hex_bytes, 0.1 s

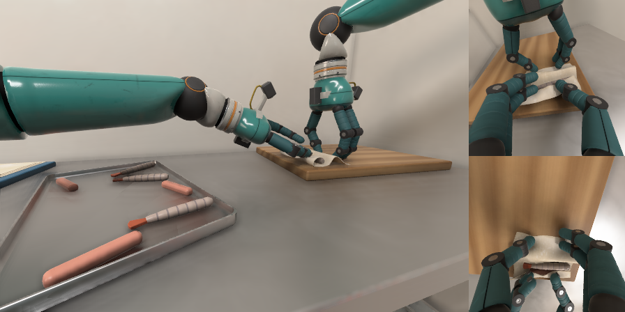R 205 72 395, 10 100 1, 38 -2 -93, 38, tips 0 -28 145, 12 27 146, -12 27 147. L 135 61 378, 90 39 21, 13 24 -96, 27, tips 0 22 145, 12 -22 147, -12 -22 147. Base. Head -18 12. Camera 960, 0 21 98, 100 0 0

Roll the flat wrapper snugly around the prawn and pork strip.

800800800800800800B1C800800800800800800800800800800800800800800800C0E800800800800800800800800800800800800800800
